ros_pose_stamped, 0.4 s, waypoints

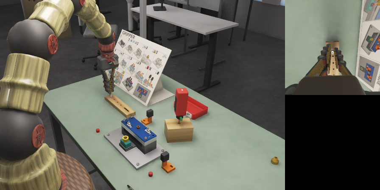R 618 406 66, 0 -1 -100, 99 -15 0, 10. Camera -100 -562 735, 60 61 -51, 71 -70 0
pose: {position: {x: 0.6177, y: 0.4057, z: 0.0663}, orientation: {x: 0.759, y: 0.651, z: -0.003, w: 0.001}}
gripper: {position: 0.0095}

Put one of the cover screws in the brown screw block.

pose: {position: {x: 0.6175, y: 0.4053, z: 0.0579}, orientation: {x: 0.759, y: 0.651, z: -0.002, w: 0.001}}
gripper: {position: 0.0063}
